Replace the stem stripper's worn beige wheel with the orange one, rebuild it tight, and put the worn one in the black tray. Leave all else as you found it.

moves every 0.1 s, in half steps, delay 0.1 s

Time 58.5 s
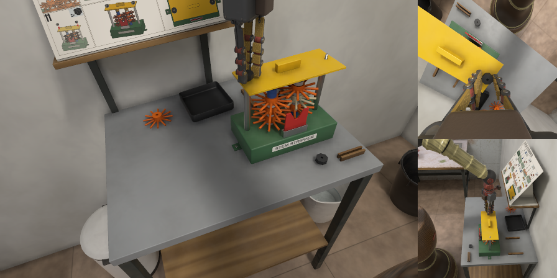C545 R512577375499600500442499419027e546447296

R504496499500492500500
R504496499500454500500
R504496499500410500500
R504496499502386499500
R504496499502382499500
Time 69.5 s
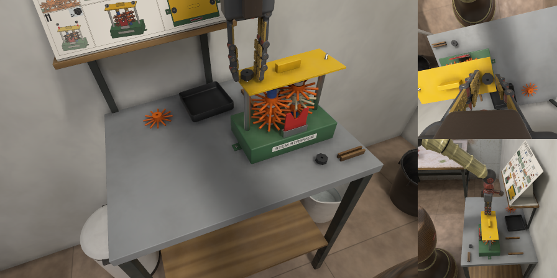C545 R512577375499600500401499486039e547446295

R502496499500614500500
R504496499500620500500
R504496499500620500500
R504496499500620500500
R502498499500620500500
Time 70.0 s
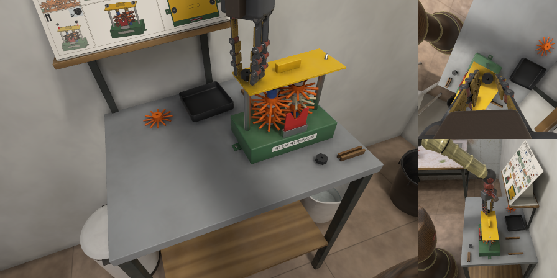C545 R513577376500600501430499572039e547446295

R502498499500620500500
R502498499501620502500
R504496499501620502500
R504496499500620500500
R503496497500620500500
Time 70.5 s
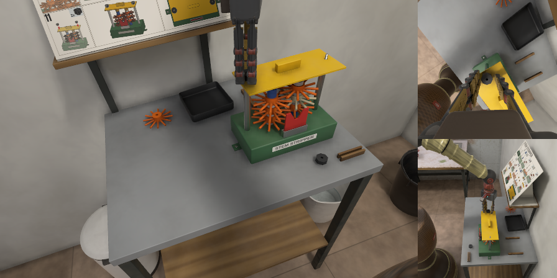C545 R513577376500600501529499596039e547447295

R501498497500620500500
R502496499500620500500
R502496499501620502500
R504496499501620502500
R504498499499620503500
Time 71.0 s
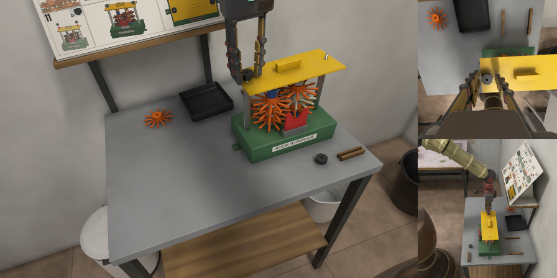C545 R514577375501600500598499520039e547447295

R504498499498620501500
R502498499500620500500
R501496497500620500500
R501496497500620500500
R503496497500612500479
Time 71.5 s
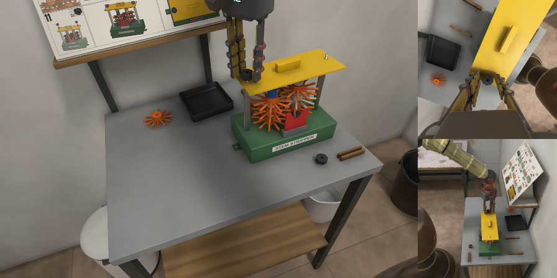C545 R513577375500600500564499424039e547447296

R504498499501572502500
R504498499501528502500
hold
hold
R501496497
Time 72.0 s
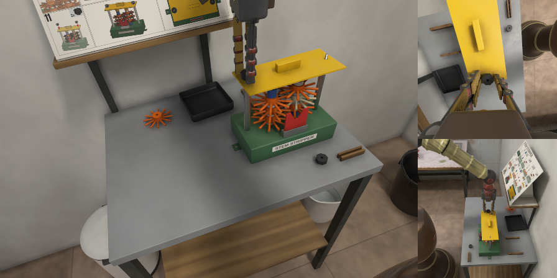C545 R513577375499600500516500401032e547447296

hold
hold
hold
hold
R502496499500494500500
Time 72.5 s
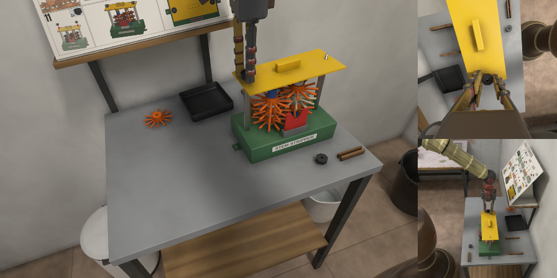C545 R513577374500600499516499401027e547447296

R502496499500456500500
R502494499500414500500
R502494499500390500500
R502494499500388500500
R501494497500388500500
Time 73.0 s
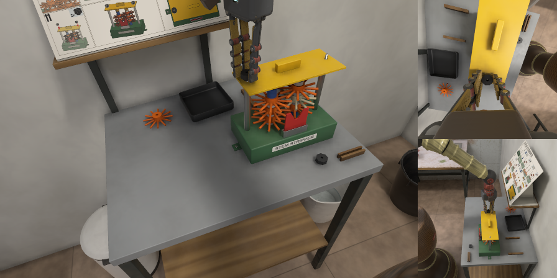C545 R513577375500600499562499421026e547447296

R501494497500386500500
R503494497500386500500
R503492497500388500500
R504492499500388500500
R504492499502386499500
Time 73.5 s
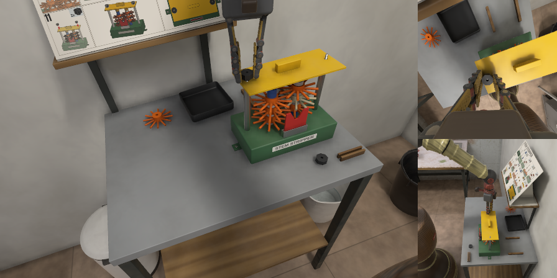C545 R514577375501600500599500510026e547447295

R506490498502386499500
R506490498500386500500
R506490498500388500500
R507490497502388499500
R507488497502386499500
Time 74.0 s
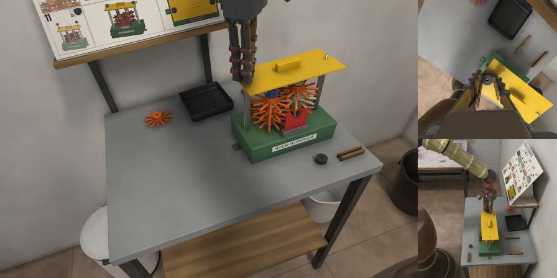C545 R513577376500600500544500590026e547447295

R508488499500386500500
R508488499502386499500
R506490500502388499500
R506494500501388497500
R507494502499394498500
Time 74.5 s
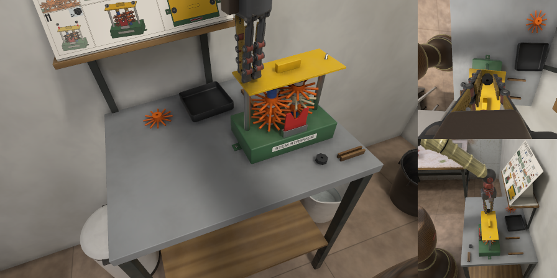C545 R512576376499600501448498585026e547446294

R505486502500430500500
R505476502502472499500
R504478500
hold
hold
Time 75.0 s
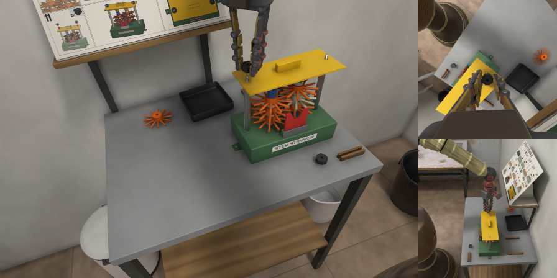C545 R513572376499600501413499549026e548445293

hold
hold
R504496499
R502486495500504500500
R500468489500510500500
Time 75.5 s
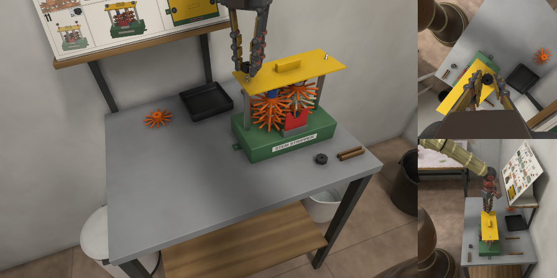C545 R512573376500600501413499549026e547445294

R496464472500514500500
R490478446500518500500
R483512427500522500500
R479544422498528501500
R481574426498530501500
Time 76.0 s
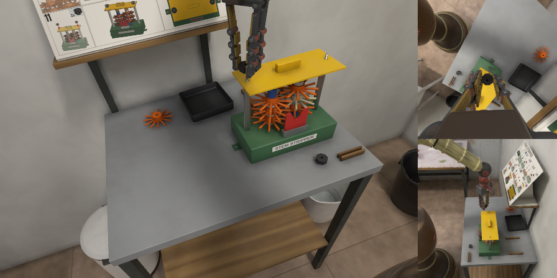C545 R510569367500600502420499560026e548441286

R484592440498530501500
R489602453499530503500
R492604467499532503500
R496606478501532502500
R498608484503530501500
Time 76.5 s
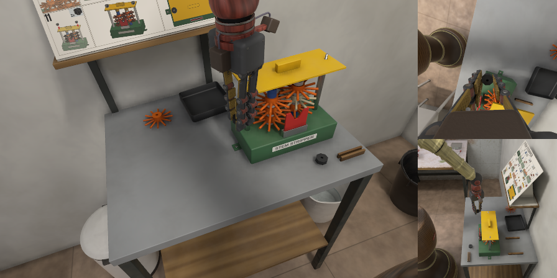C545 R506593353500600500440500580026e542447289

R500610487503530501500
R499610492501530502500
R500600496500528500500
R501582497500522500500
R501558497503514501500
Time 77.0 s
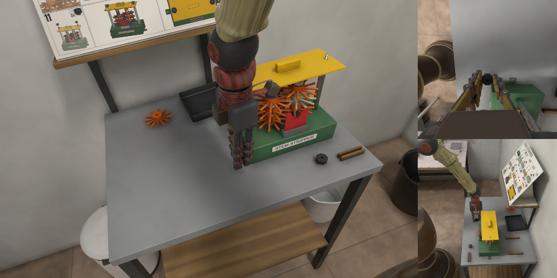C545 R505622350500600500463500593026e533463302

R501536497
R501518497
R502506499
hold
hold
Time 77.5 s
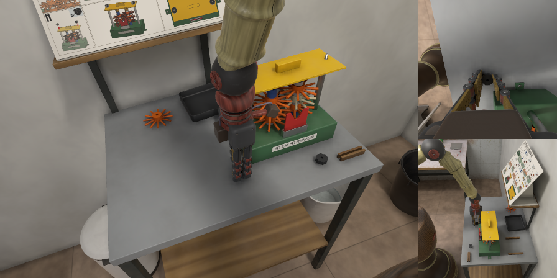C545 R505631350500600501469499595026e530469306

hold
R502498499500500500518
hold
hold
hold
hold
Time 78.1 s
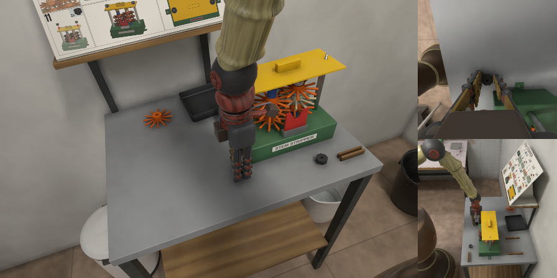C545 R505632350500600501469499595035e530469306

hold
hold
hold
R504470499
R506442498
R505410496501500502503
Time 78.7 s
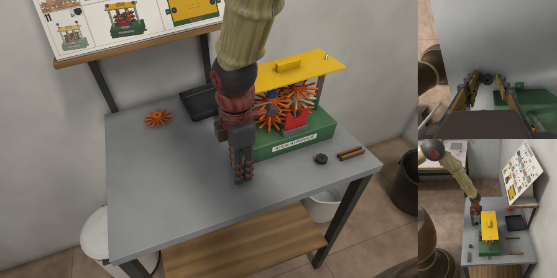C545 R505630350500600501469499595045e531468306

R506396493
R503386497
R501384497499500498496
R500384500
R501384504
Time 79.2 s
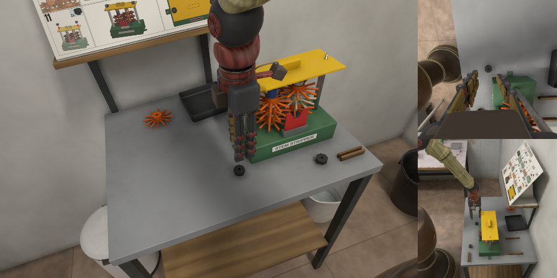C545 R505605349499600502469498595048e539452292

R511384513
R522388524498500501494
R538402539
R553418555
R567442569
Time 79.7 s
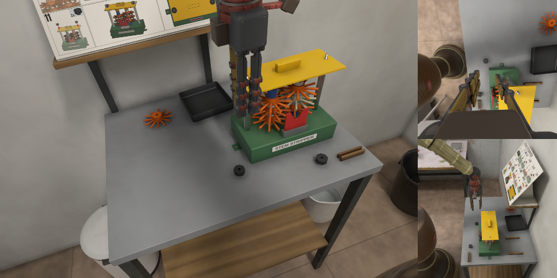C545 R509577354499600501469498595039e548440281

R575462574
R579472579
R578476582501500497497
R574486577
R565504565
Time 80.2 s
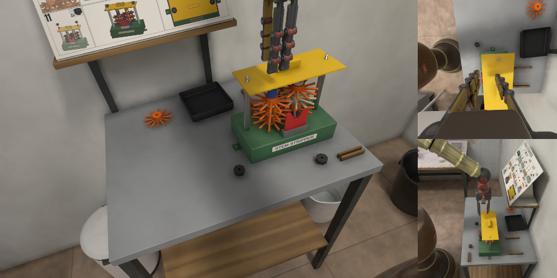C545 R527567373499600500469499595039e555441288

R548528544
R529544525
R512546510
R504538500
R501520497
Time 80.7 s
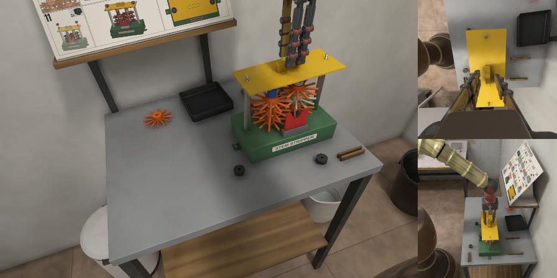C545 R538574384500600500469500595036e557446297

hold
hold
hold
R502500499500500500494
R501502497500500500471
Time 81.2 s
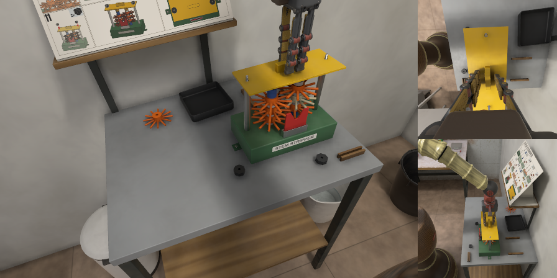C545 R538577384500600501469499595036e557447298

R501500497
hold
hold
hold
hold
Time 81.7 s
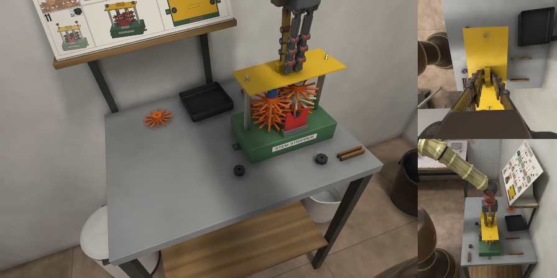C545 R537578384500600501469499595022e557447298

hold
hold
hold
hold
R502494499
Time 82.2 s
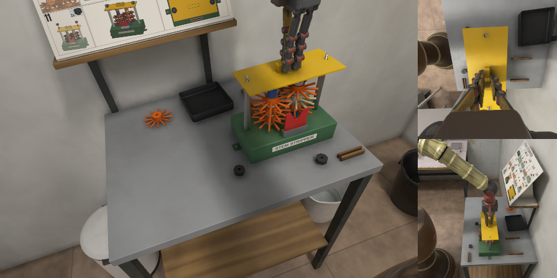C545 R537578384500600501469499595013e557447299

R502484499
R502470499
R502464499
R502466499
R504478499
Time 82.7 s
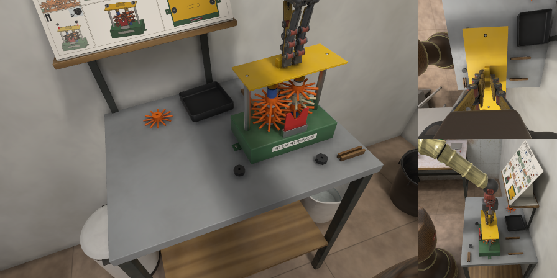C545 R537574384500600501469499595013e557446297

hold
hold
hold
R501472502
R502452510
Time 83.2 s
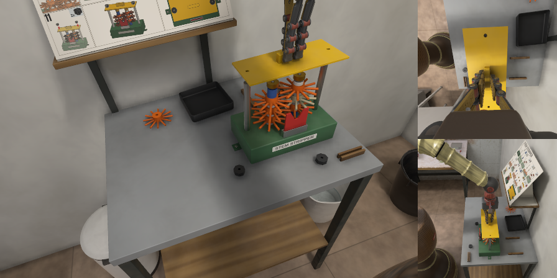C545 R538572384500600501469499595013e557445296

R500454530
R499480549
R499514571
R499542584
R500562585
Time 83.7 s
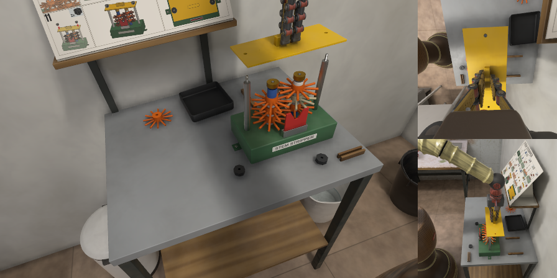C545 R537566394500600501469500595013e557448302

R501570581
R500574575
R501576572
R501580572
R501584570
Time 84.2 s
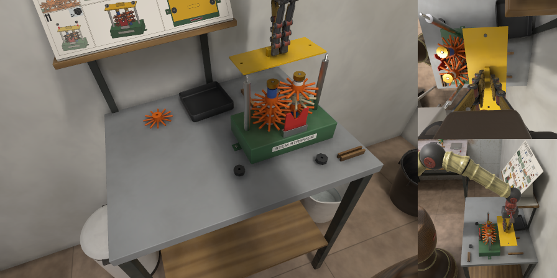C545 R537585415500600500469500595013e554466322

R501588564
R498590558
R500594545
R503596531
R504584516
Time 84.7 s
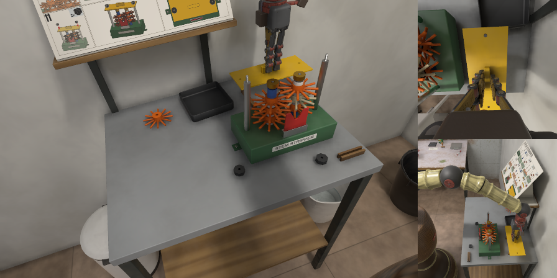C545 R536609432500600500469500595013e553490338

R501566504
R499544498
R499528496
R499512498
hold
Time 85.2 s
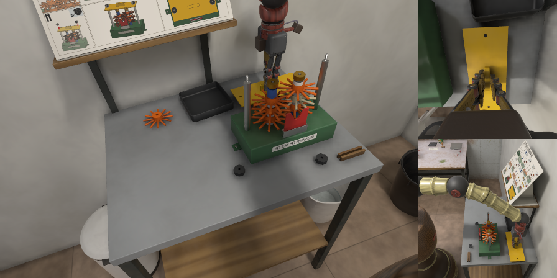C545 R537625434500600501469499595013e552502342

Re497514514
hold
hold
R501498497500500500522
hold
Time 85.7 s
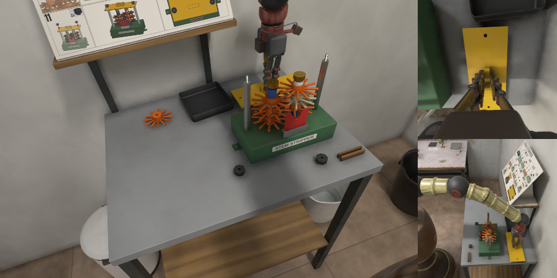C545 R537626434500600501469499595013e552502343

hold
hold
hold
hold
R501496497
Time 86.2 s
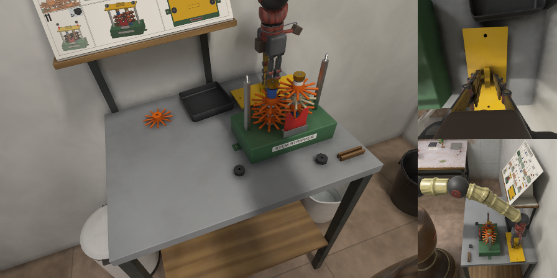C545 R536626434500600501469499595035e552502343

hold
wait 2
R501472497500504500500
R501444497500516500504
R500420496501552502500
R500416489501590502500
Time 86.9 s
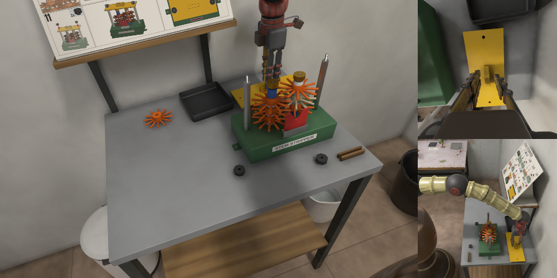C545 R536619434500600501477499597035e552499342

R501416487500610500500
R504416482498614501503
R505418474498616501500
R508418469498616501500
R509418460498616501500
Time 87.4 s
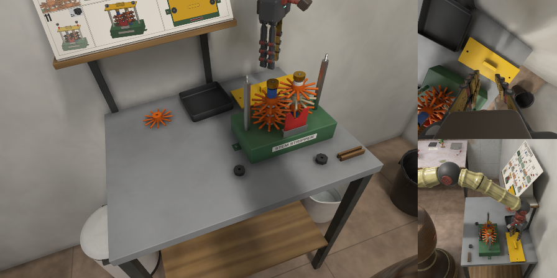C545 R538599429500600501568499573039e553484335

R511420455498616501500
R511424451498614501504
R513430448498614501500
R513436444498616501500
R514438441498616501503
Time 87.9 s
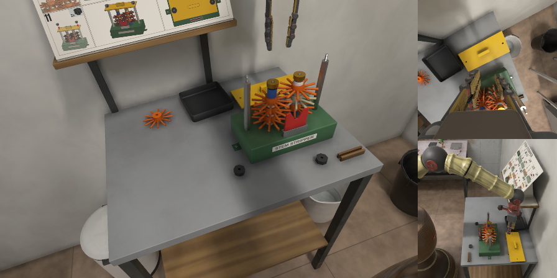C545 R540580417500600501598500480038e556466323

R516444434498616501500
R516446430498616501500
R517454425498614501500
R515462426498614501500
R516486428498610501500
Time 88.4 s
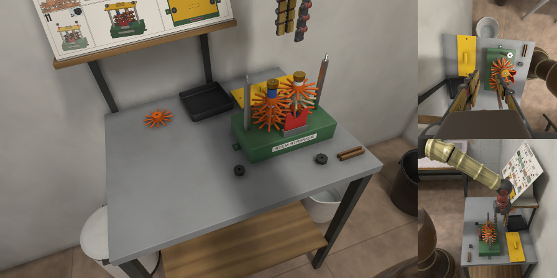C545 R543567399500600501533501406041e559451307

R514508435498608501500
R512538446498608501505
R509562462498610501503
R507576478498606501500
R505578492500594500500
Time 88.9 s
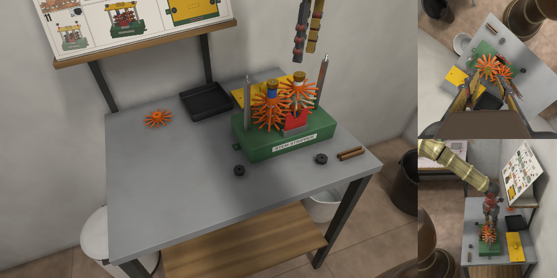C545 R545576386500600500440500420041e560447299

R505562496500560500500
R502542495
R501514497
hold
hold
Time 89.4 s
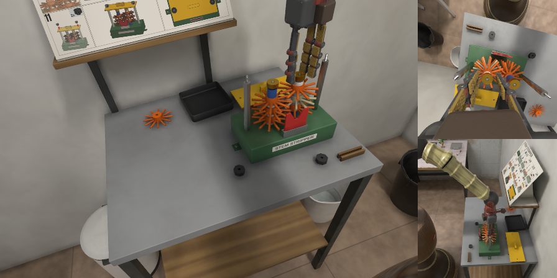C545 R545588386500600500416499446044e559452305

R501498497
hold
hold
hold
R503496497500500500473
hold
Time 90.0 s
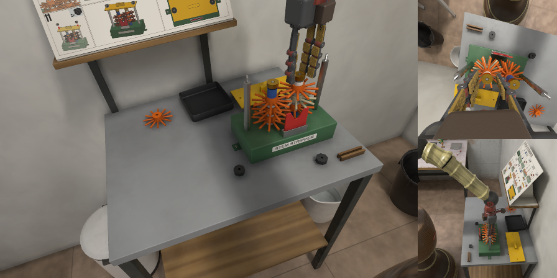C545 R545588386500600500416500445044e559452305

hold
R502498499
Re499498513
hold
hold
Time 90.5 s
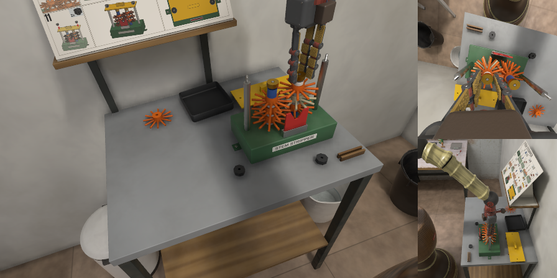C545 R545588385500600500416499445028e559452305

hold
hold
hold
R502496499501492502500
R502496499501452502500
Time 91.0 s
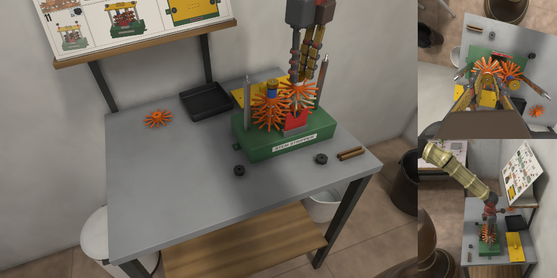C545 R545588385500600500417499445026e559451305

R502496499500408500500
R500496500500382500500
R500494500500376500500
R500494500501376502500
R499494498501378502500
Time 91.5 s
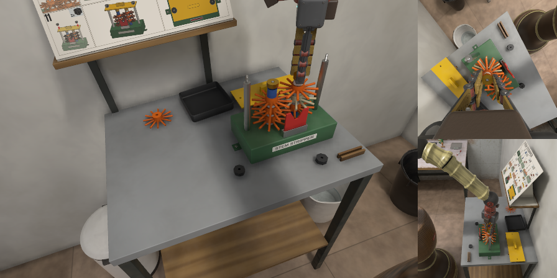C545 R546588385500600499487499401025e559451305

R499494498500378500500
R499494498500378500500
R499494498500378500500
R499494496500378500500
R499496496500378500500
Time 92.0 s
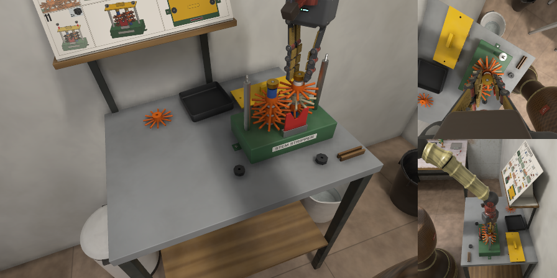C545 R547588385501600500582499442025e559451305

R500496496500380500500
R500496496500380500500
R500496496500378500500
R502494495500378500500
R502494495500378500500
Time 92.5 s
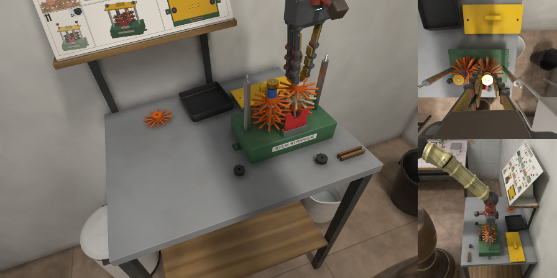C545 R547588386500600500589499545025e559451305

R503494497500378500500
R503494497500378500500
R505494496500378500500
R505494496502378499500
R506494498502380499500
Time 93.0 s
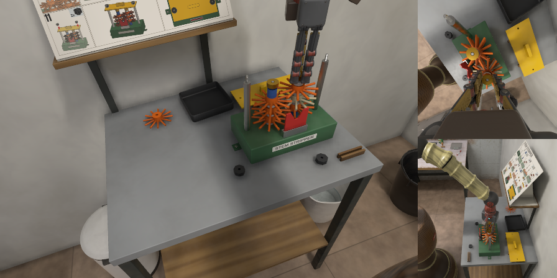C545 R546588387500600501502499600025e559451305

R506494498502380499500
R504494500502378499500
R504494500502378499500
R504494500502378499500
R504494500502386499514
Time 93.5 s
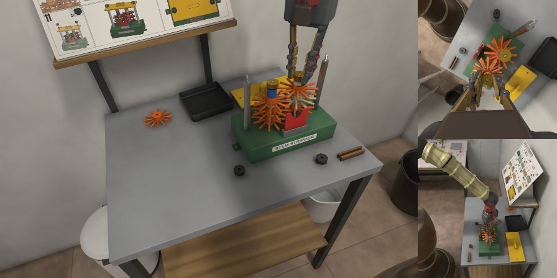C545 R545588386499600500413499549025e559451305

R504494500502426499513
R503494501502470499500
hold
hold
hold
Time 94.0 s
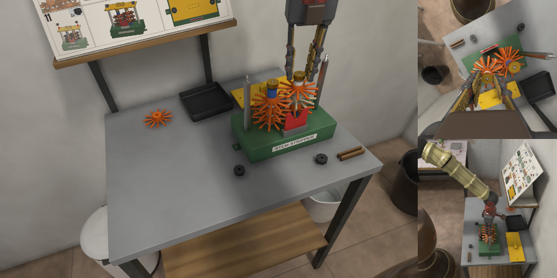C545 R545587386500600501400499507037e559451305

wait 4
R501498497
hold
R501498497
R501498497
hold
R501498497500508500500
R502496499500548500500
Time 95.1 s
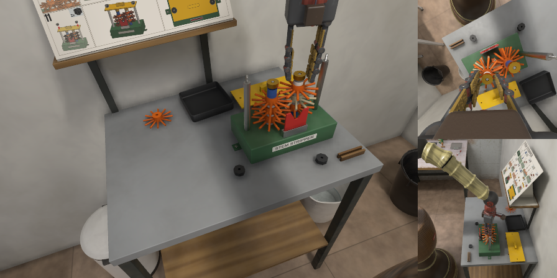C545 R545588386500600501400500507039e559451305

R502496499501592502500
R504496499501618502500
R503498497500622500500
R502496499500622500500
R502496499500622500500
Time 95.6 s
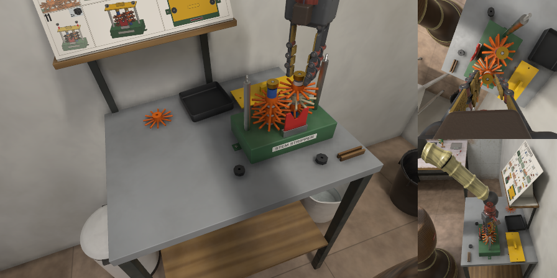C545 R546588387500600501433499574039e559451305

R502496499500622500500
R501498497500622500500
R501498497501622502500
R501498497501622502500
R501498497500622500500
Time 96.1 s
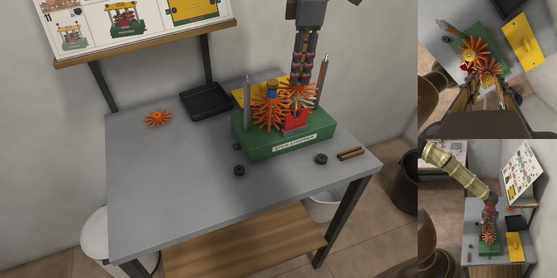C545 R546588387500600501534499594039e559452305

R501498497498622501500
R501498497500624500500
R504496499500624500500
R503496497501622502500
R503496497501622502500
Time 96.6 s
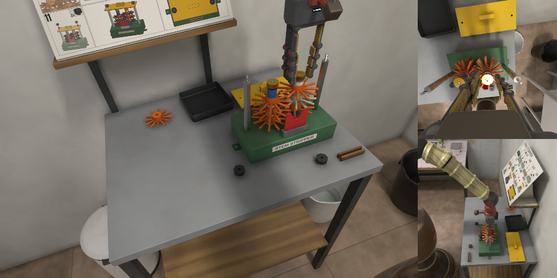C545 R547588386501600500599499512039e559452305

R501496497500622500500
R500496500500622500500
R502496499500622500500
R503498497501622502500
R503498497501622502500
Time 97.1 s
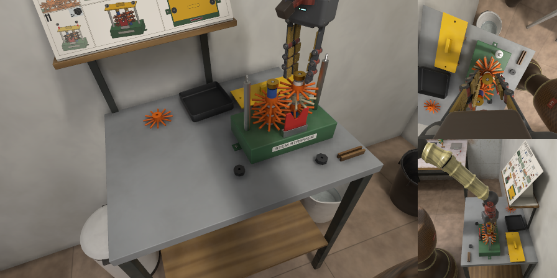C545 R546588385501600500557499418039e559452305

R501498497501622502500
R502496499500622500500
R502496499500614500479
R501496497500574500500
hold
